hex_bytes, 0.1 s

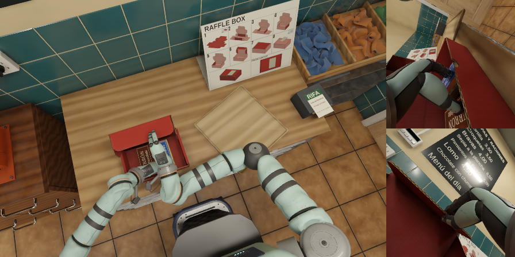R -134 777 217, -29 47 83, -15 -88 45, 0, tips 14 32 103, 18 43 106, 4 45 104. L -147 960 147, -1 92 38, -88 18 -45, 78, tips 12 5 104, 17 -85 105, 4 -85 105. Base. Camera 1010, 0 95 30, 100 -1 0

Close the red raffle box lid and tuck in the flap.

7FF7C38397F77FD7FEFFF8008008008017F77F0800800800800800800800800800389800800800800800800800800800800800800
